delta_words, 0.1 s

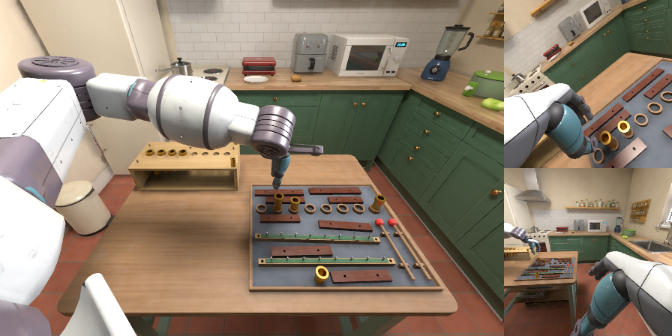R 586 224 -249, -46 83 30, 33 -15 93, 119, tips 21 -13 152, 30 130 154, 6 130 155. L 80 420 490, -1 100 0, -15 0 -99, 37, tips 21 -29 153, 33 -86 154, 9 -87 154. Base. Head 40 38. Camera 1375, 0 61 79, 100 0 0

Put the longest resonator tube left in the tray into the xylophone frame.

R left 1 tipaway 0t500500500i500500500m500500500 L right 10 down 32 near 6 tipaway 0 close 1t500500500i500500500m500500500 B500500500
